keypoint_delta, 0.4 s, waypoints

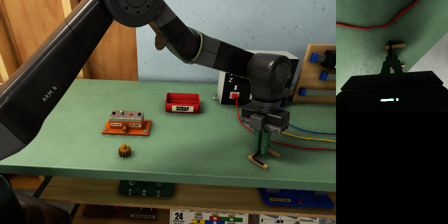R 270 391 493, 9 99 -11, 64 -14 -75, 9. Camera 415, 1 49 87, 100 -2 0

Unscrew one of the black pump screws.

R499505501502500497508497491
